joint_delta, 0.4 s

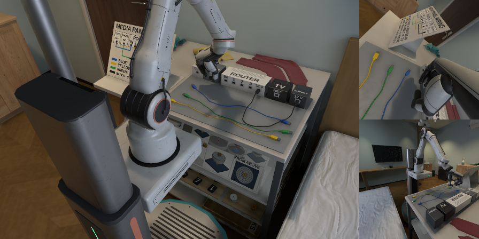R joints 0 24 118 -100 -38 60, 605 114 88, 17 -6 -98, 41 91 2, 10, tips 24 44 155, 25 89 157, 9 61 106, -14 57 94, -30 55 85. Torso joints 545. Base. Camera -373 -469 797, 59 48 -65, 58 -81 -8

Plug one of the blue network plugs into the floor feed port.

R494547440474379453499t500500500i500500500m500500500r500500500l500500500
